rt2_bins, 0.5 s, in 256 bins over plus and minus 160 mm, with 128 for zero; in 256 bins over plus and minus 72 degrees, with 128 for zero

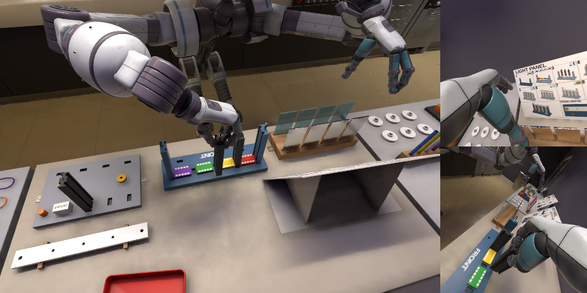R 765 -289 194, 1 3 -100, 14 99 3, 11, tips 21 43 153, 30 75 154, 5 76 154. L 790 200 281, 22 -9 -97, -95 -24 -20, 119, tips 21 14 152, 30 -130 154, 6 -130 154. Camera 1136 -459 669, -57 27 -78, 40 91 2

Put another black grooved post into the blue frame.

0 102 134 119 128 128 128 255 128 128 128 128 128 128 128 128 128 128 128 128 128 128 128 0 128 128 128 128 128 128 128 128 128
